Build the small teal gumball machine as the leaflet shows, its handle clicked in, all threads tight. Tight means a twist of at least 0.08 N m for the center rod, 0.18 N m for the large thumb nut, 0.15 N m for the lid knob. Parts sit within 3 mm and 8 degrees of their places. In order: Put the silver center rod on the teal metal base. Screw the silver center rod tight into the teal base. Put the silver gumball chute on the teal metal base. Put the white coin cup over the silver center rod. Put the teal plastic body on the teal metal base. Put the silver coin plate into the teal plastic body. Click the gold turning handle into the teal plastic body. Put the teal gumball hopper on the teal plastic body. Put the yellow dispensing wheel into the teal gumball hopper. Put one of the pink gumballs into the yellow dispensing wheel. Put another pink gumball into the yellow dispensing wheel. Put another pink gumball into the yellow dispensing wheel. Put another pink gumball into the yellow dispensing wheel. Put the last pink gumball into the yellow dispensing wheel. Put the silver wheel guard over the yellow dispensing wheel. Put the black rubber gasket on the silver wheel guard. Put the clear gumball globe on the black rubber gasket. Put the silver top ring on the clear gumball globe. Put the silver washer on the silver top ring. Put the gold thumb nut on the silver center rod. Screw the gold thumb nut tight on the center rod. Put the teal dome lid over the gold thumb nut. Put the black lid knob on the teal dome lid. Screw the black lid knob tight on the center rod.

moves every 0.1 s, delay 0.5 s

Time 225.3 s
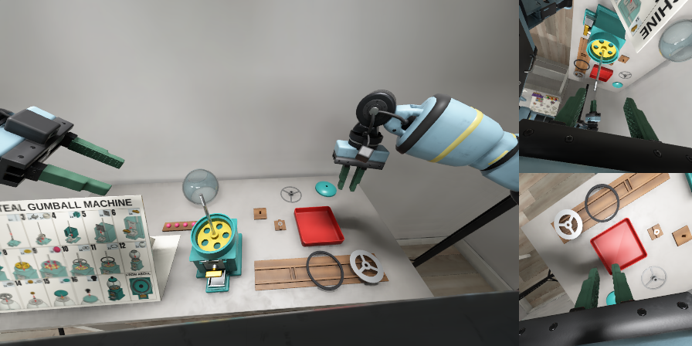C542 R562591334496598483403500523020e620549292 L437553307565574516476500597059e357536239

B509531530
B509533533
B509535534
B510536535
B510535534
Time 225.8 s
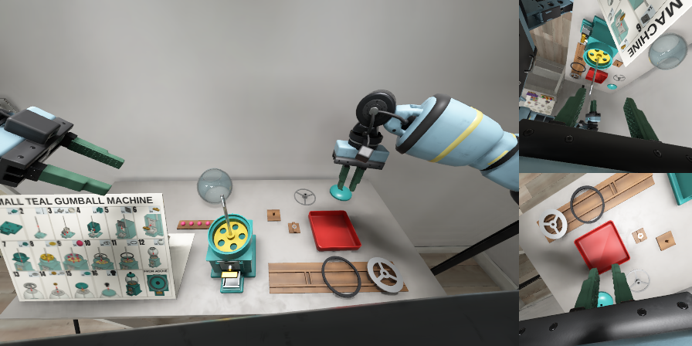C542 R562591334496598483403500523020e620549292 L437553307565574516476500597059e357536239

B509533533
B508530530
B508527526
B507522522
B505518517
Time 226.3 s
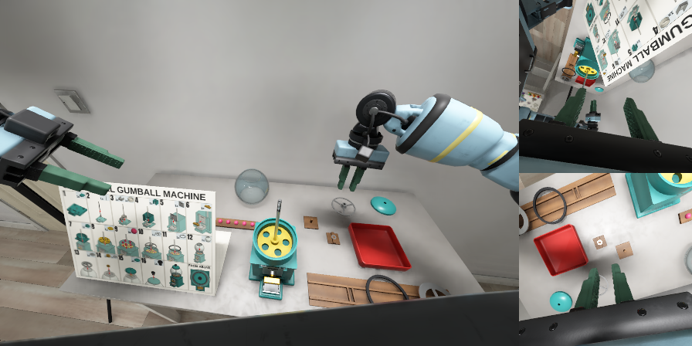C542 R562591334496598483403501523020e621549292 L437553307565574516476500597059e358536239

B503512512
B502506506
hold
hold
hold
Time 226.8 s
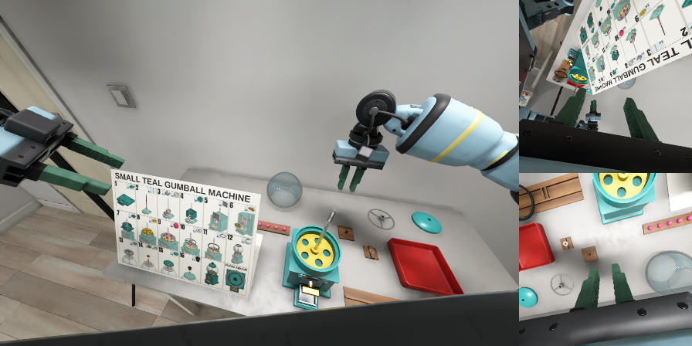C542 R562591334497598483403501524020e621549292 L437553307565574516476500597059e358536239

hold
hold
hold
hold
R500501500
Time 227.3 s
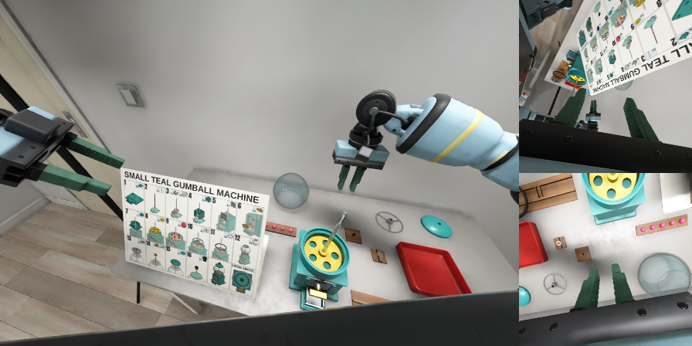C542 R562591334496598483403500524020e620549292 L437553307565574516476500597059e357536239

R497504500
R492508499
R486514499
R480519499
R475525498
R472529497
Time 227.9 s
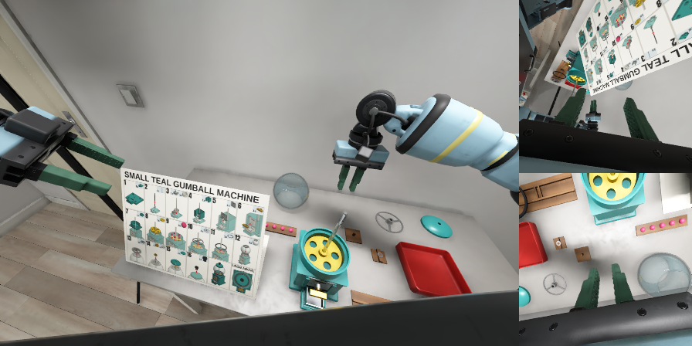C542 R561592334496598483403500524020e620549292 L437553307565574516476500597059e357536239

R470531497
R470531498
R471531497
R472530496
R475529495
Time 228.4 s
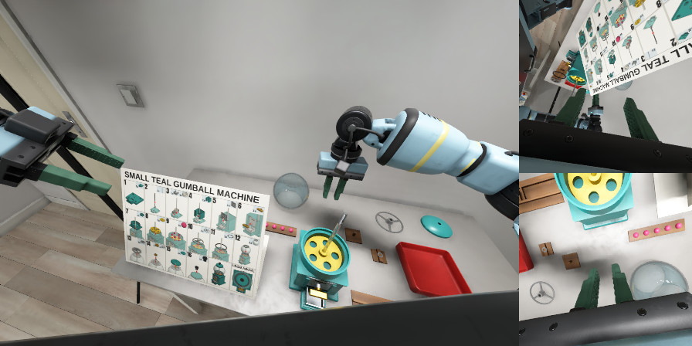C542 R550604333497598483403501523020e614555297 L437553307565574516476500597059e357536239

R479528495
R484526494
R488524494
R492521496
R496519498
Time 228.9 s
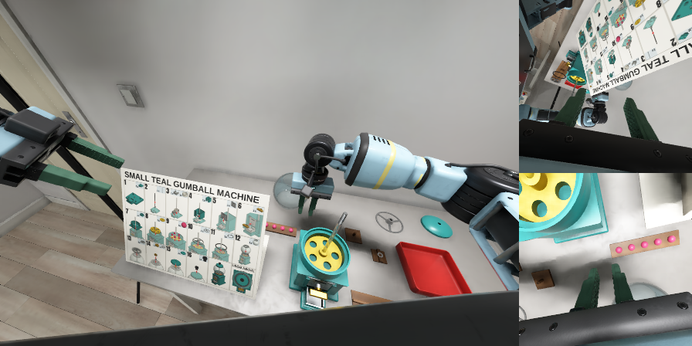C542 R535620331497598483403501523020e604563303 L437553307565574516476500597059e358536239

R498516499
R499512499
R500508500
R500505501
hold
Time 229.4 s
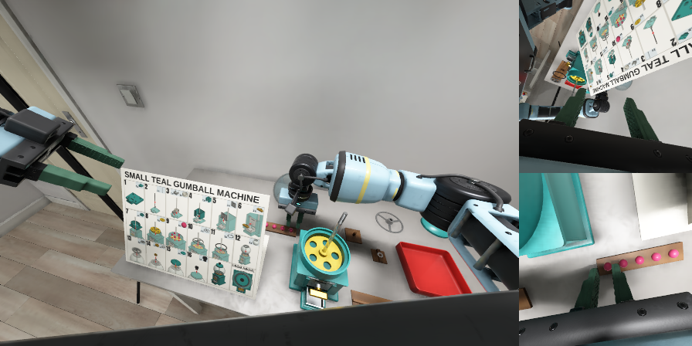C542 R529633329496598483403501524020e599570303 L437553307565574516476500597059e358536239

hold
hold
R500501500
R500502500
R500503500
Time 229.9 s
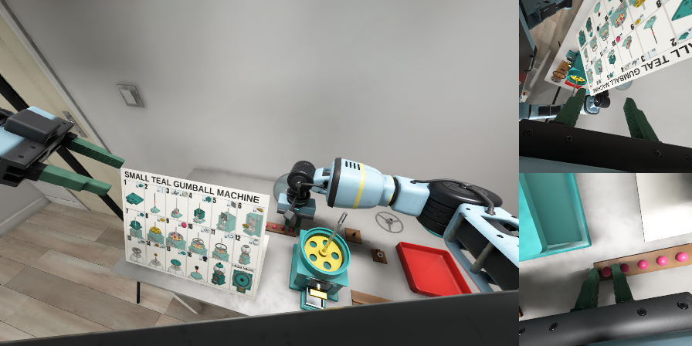C542 R529637329496598483403500523020e598572303 L437553307565574516476500597059e357536239

R500504501
R500506501
R500507500
R501506500e500499500
R501505500
R500504501
R500503500
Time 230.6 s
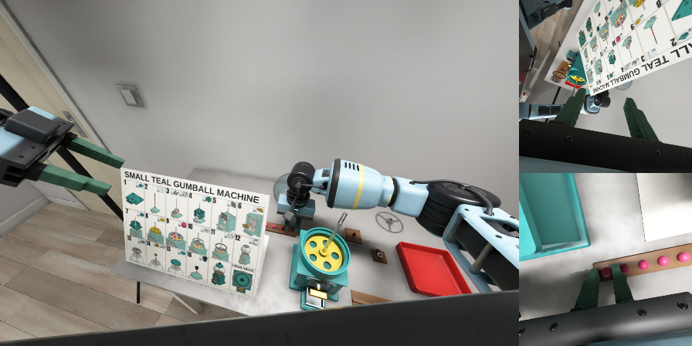C542 R529639329496598483403500524020e598573303 L437553307565574516476500597059e357536239

hold
R500501500500500500488
hold
hold
hold
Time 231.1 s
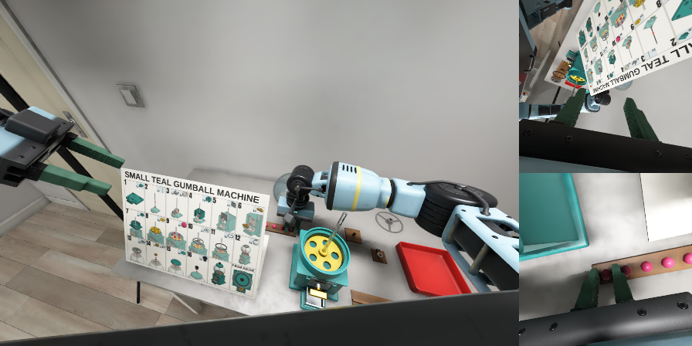C542 R529642329496598483403500523020e597573303 L437553307565574516476500597059e357536239

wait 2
R501499500500500500504
R501496500
R500492500
R500489500
R501485500
R503481500
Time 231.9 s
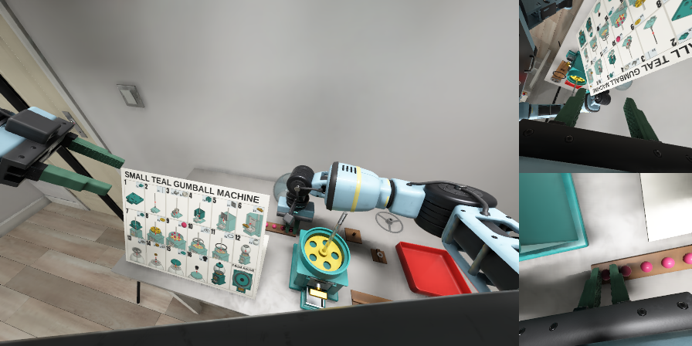C542 R529642329496598483403500523014e598573303 L437553307565574516476500597059e358536239

R507477500
R510474500
R512472499
R513472499
R515471499
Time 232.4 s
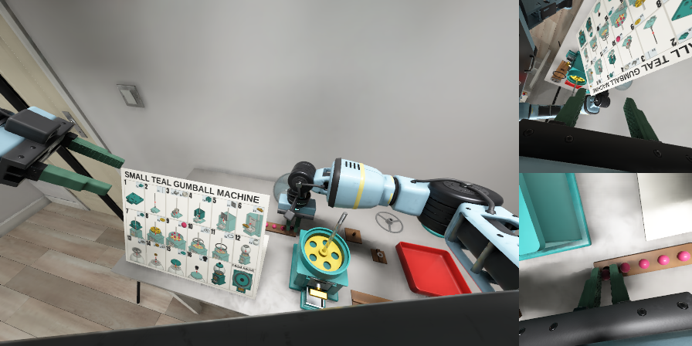C542 R529636329496598483403500523014e599570303 L437553307565574516476500597059e358536239

R515470499
R514472498499501500500
R514473498499502500500
R512478496497504499500
R509484494496507499500
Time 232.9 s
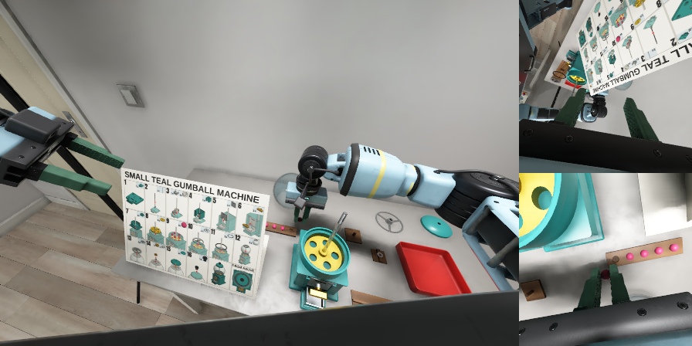C542 R536619329496598483403500524014e606562301 L437553307565574516476500597059e358536239

R507490493494510498500
R505494491493513498500
R504497489492514498500
R503497489492514498500
R503497489492514497500
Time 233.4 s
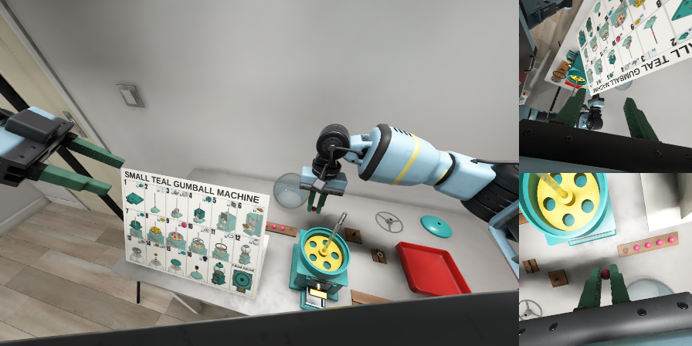C542 R543607327496598481404501528014e612557299 L437553307565574516476500597059e357536239

R503497489492514497500
R503497489491515498500e505497497
R502497490492515498500
R502497490492514498500
R502497490492514498500
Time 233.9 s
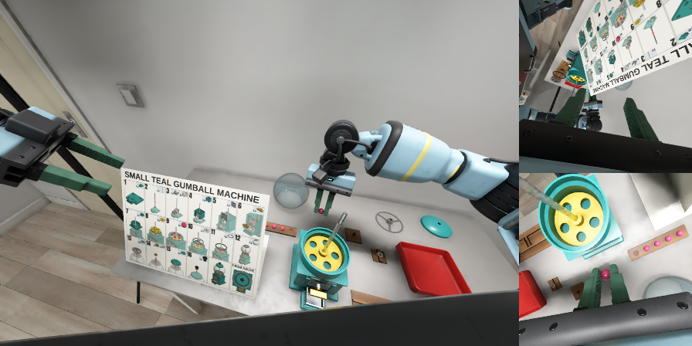C542 R545604322493595469414510550014e614557297 L437553307565574516476500597059e357536239

R503497490492515498500
R502497490492515498500
R502497490492514498500
R502496490492514498500
R503496490492514498500
